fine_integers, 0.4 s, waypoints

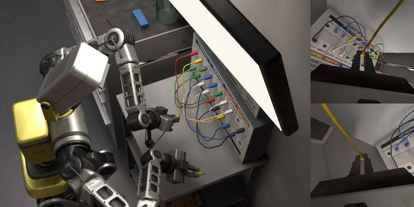R 450 -262 106, 74 -14 -66, 36 91 21, 12. L 430 -68 190, 72 27 -64, -53 81 -26, 12. Base. Camera 123 -915 1603, 15 54 -83, 96 -28 -1
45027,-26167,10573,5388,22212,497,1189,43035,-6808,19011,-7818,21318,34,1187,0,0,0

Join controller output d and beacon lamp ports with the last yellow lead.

48151,-25190,11152,2405,22723,2288,0,46940,-13566,21157,-5058,22100,-1891,0,38,9,8
